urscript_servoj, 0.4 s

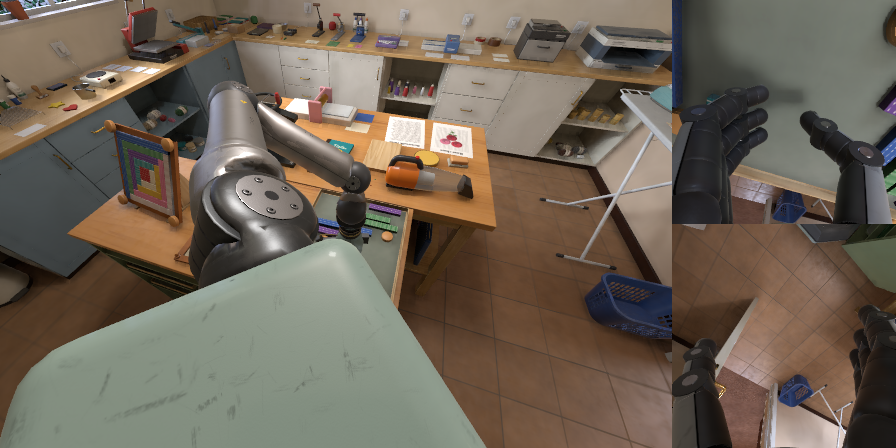R joints -3 135 20 123 -72 44 50, 390 -357 443, 0 0 -100, 0 100 0, 126, tips 0 -75 145, 23 74 147, 0 74 147, -23 74 147. L joints 59 87 -92 129 -63 -18 9, 283 384 64, -3 -5 -100, 46 88 -6, 30, tips 0 24 145, 23 -22 147, 0 -23 147, -23 -23 146. Torso joints 867. Base. Head 64 52. Camera 85 68 728, 27 55 -79, 90 -44 0
servoj([-0.0549, 2.3502, 0.3530, 2.1519, -1.2566, 0.7666, 0.8763]) # right
rq_move(0) # right
set_thumb([0.000, -0.075, 0.145]) # right
set_index([0.023, 0.074, 0.147]) # right
set_middle([0.000, 0.074, 0.147]) # right
set_ring([-0.023, 0.074, 0.147]) # right
servoj([1.0247, 1.5219, -1.6053, 2.2452, -1.1003, -0.3133, 0.1496]) # left
rq_move(195) # left
set_thumb([0.000, 0.024, 0.145]) # left
set_index([0.023, -0.022, 0.147]) # left
set_middle([0.000, -0.023, 0.147]) # left
set_ring([-0.023, -0.023, 0.146]) # left
set_torso([0.867])
set_base([0.000, 0.000, 0.0000])
set_head([1.1132, 0.9060])

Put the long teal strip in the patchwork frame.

servoj([-0.0531, 2.3500, 0.3528, 2.1521, -1.2576, 0.7680, 0.8757]) # right
servoj([1.0690, 1.1713, -1.6280, 2.3275, -1.2957, -0.4586, 0.3461]) # left
rq_move(196) # left
set_index([0.023, -0.023, 0.147]) # left
set_middle([0.000, -0.024, 0.147]) # left
set_ring([-0.023, -0.023, 0.147]) # left
set_base([0.000, 0.000, -0.0003])
set_head([1.1116, 0.9065])
